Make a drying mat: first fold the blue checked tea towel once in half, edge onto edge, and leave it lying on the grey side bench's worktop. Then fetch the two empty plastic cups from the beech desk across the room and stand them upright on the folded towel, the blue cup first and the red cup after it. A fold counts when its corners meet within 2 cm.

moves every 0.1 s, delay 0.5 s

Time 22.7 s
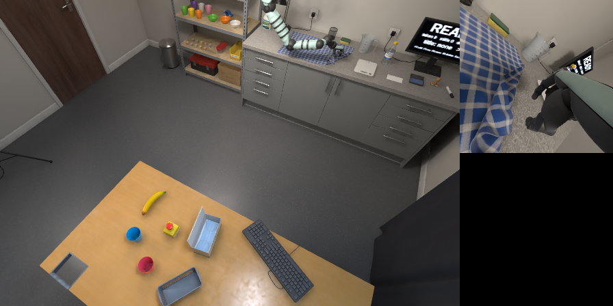C554 R751827768530594486590476537023t515520624i523573625m505544574r489540566l473538559e639804778

R500522501500499500500
R500521500
R500519500500500500500
R500516501
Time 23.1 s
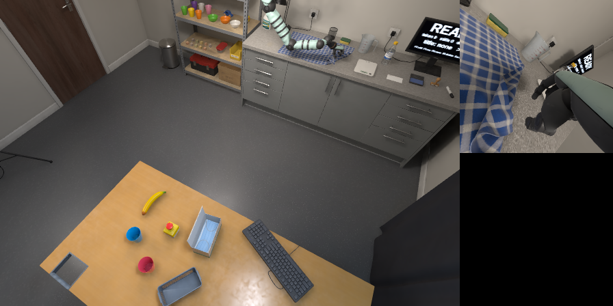C554 R751827768530594487590476536023t515520624i523573625m505544574r489540566l473538559e639803778

R501508500
hold
hold
hold
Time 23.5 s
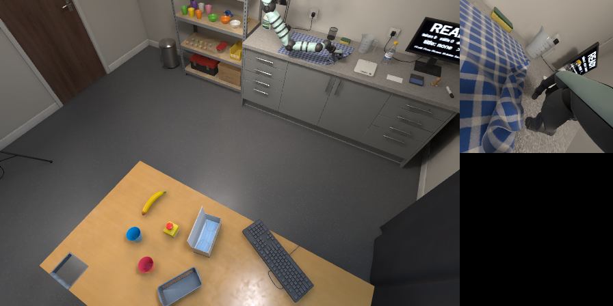C554 R751837768530595488590477537023t515520624i523573625m505544574r489540566l473538559e637805779

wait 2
R500501500
R500502500
hold
R499502501
Rt500499501
hold
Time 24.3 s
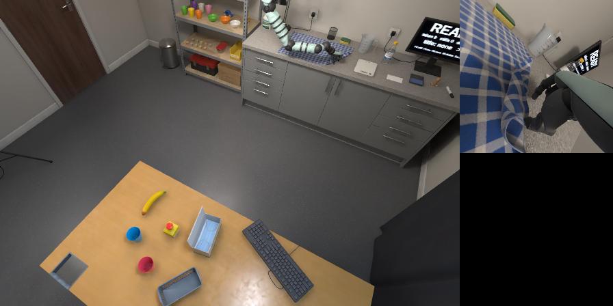C554 R751840768530595488590477537023t515520624i523573625m505544574r489540566l473538559e637806780

R500502500
R500502499
R500502495t500498500
R500502489t500498500
R501502485
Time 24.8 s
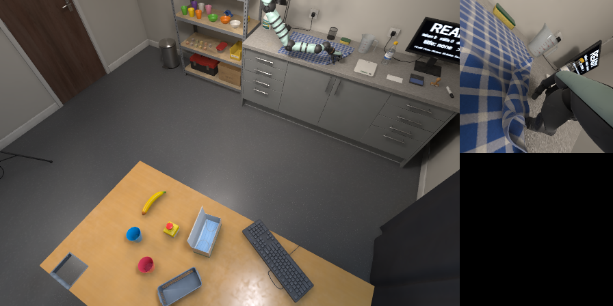C554 R751840768530595487590477537023t515520624i523573625m505544574r489540566l473538559e636806780

R501502484
R500502484t500497500
R500502484
R501502484
R501502484t500497501
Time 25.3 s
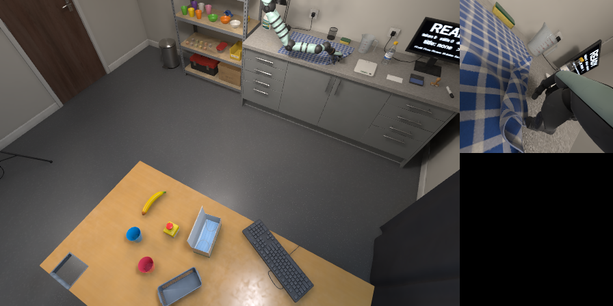C554 R751840766530595487590477537023t515521624i523573625m505544574r489540566l473538559e637805779

R500502485t500496501
R500503487
R500503491
R499503496
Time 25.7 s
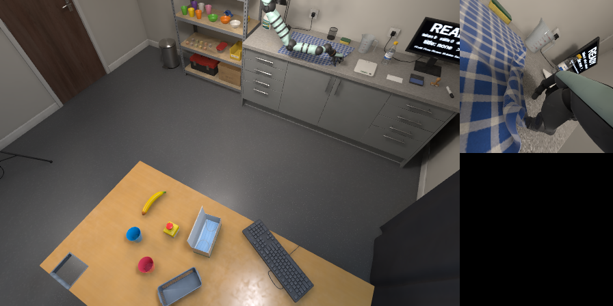C554 R752840760530595487590477537023t515520624i523573625m505544574r489540566l473538559e639803775

Rt499496500
hold
hold
hold
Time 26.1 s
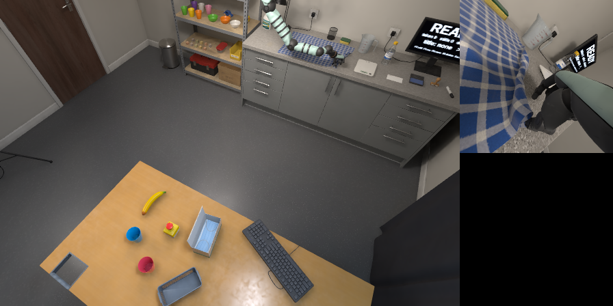C554 R753840753530595487590477537023t515520625i523573625m505544574r489540566l473538559e640800771

R502503497
R506503493499500499500
R509503490498500499500
R509503490498501499500
R510503490498501498500
R509503490
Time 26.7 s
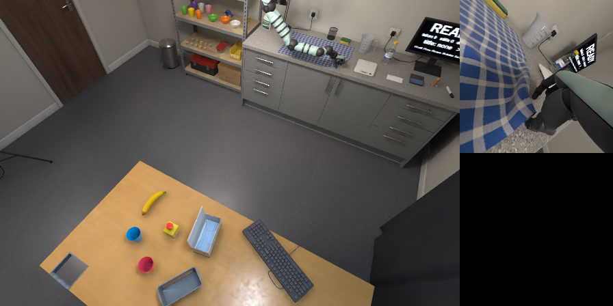C554 R753840753530595487590477537024t515520624i523573625m505544574r489540566l473538559e640800771

R510503489498500499500t501499501
R510503489498501498500
R509502491498501498500
R507503491
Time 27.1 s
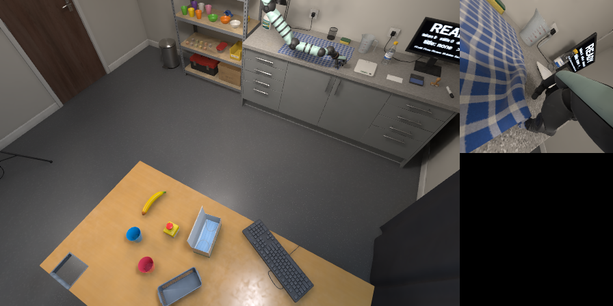C554 R756840749531594485590477537025t515518624i523573625m505544574r489540566l473538559e643796769

R505503494499500499500t500499500
R502503497t500499500
Rt500500499
Rt501500500
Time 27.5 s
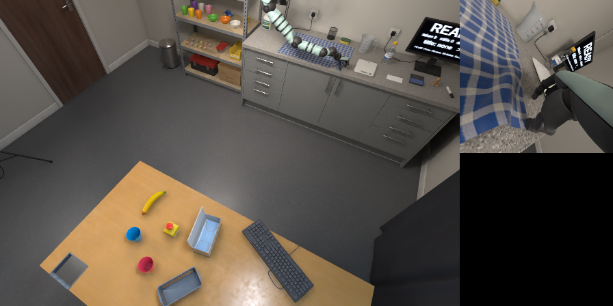C554 R761840744533593482590476537025t515518625i523573625m505544574r489540566l473538559e647792768

R500500500500500500500t500501500
R499494500
R499487500
R498487501498496499500
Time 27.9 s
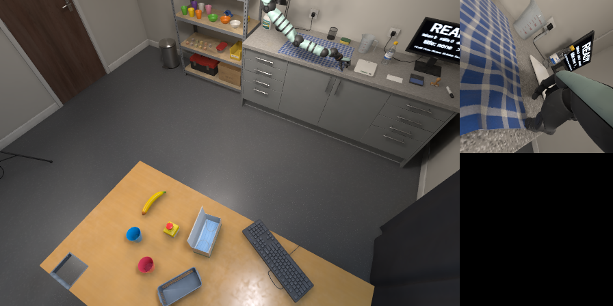C554 R764840742533592480590476537025t515518625i523573625m505544574r489540566l473538559e649788767

R497490503495491499500
R496495504494487499500
R496498505493486499500
R495500505493486499500
